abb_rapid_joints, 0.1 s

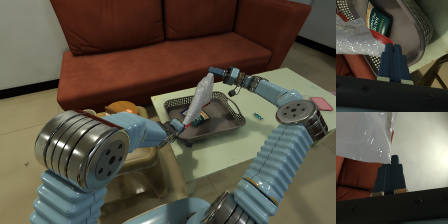R joints 68 46 43 66 55 69 -58, 621 -498 646, 74 67 9, -42 36 83, 2. L joints -61 52 -18 108 -24 -14 94, 461 -267 475, 44 -62 -65, -15 66 -74, 1. Torso joints 155. Camera 48 -33 1061, 65 -26 -71, -37 -93 0
T_ROB_R: MoveAbsJ [67.6,46.3,42.7,66.0,55.4,68.9,-57.8], vmax, fine, tool0;
T_ROB_R: g_MoveTo 1.5;
T_ROB_L: MoveAbsJ [-60.5,51.8,-17.7,108.1,-24.3,-14.4,94.3], vmax, fine, tool0;
T_ROB_L: g_MoveTo 1.4;
Set_torso [155.2];

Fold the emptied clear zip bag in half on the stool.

T_ROB_R: MoveAbsJ [67.6,45.5,42.4,66.9,55.7,68.3,-56.2], vmax, fine, tool0;
T_ROB_R: g_MoveTo 0.0;
T_ROB_L: MoveAbsJ [-60.6,49.6,-17.6,109.6,-24.6,-13.8,94.0], vmax, fine, tool0;
T_ROB_L: g_MoveTo 0.0;
